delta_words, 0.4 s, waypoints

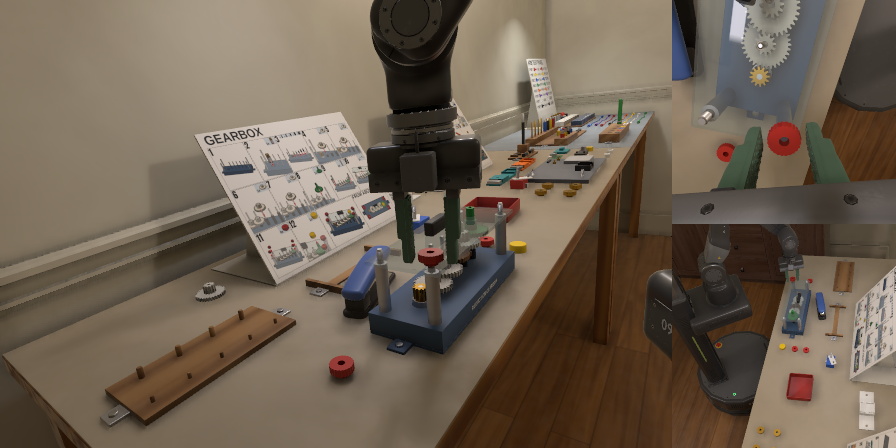R 84 168 433, 0 100 0, 94 0 -35, 36. Base. Camera 287, -3 28 96, 99 12 0

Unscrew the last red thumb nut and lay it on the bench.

R right 0 cw 56
